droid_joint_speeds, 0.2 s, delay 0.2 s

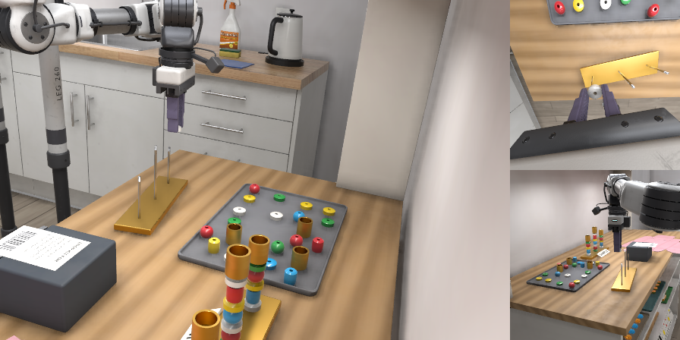R joints -89 91 79 136 82 97 110, 549 124 156, 0 1 -100, 39 -92 -1, 25. Torso joints 638. Base. Camera 1141 -586 436, -45 81 -37, 85 52 9

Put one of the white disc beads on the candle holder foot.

[-0.08, 0.21, 0.04, 0.03, -0.12, -0.19, 0.04, 0.81, -0.005, 0.000, 0.000, 0.00]
